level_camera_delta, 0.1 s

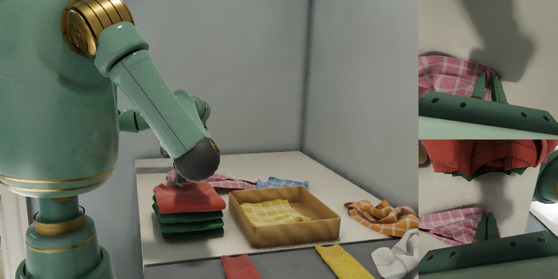R -78 361 1021, -3 99 9, -94 0 -35, 2. L -36 408 1227, 2 100 3, 62 -4 78, 14. Base. Camera 1222, 0 24 97, 100 -1 0

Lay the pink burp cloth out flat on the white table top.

R500500500500500500498 L501501501500500500496 B500500500
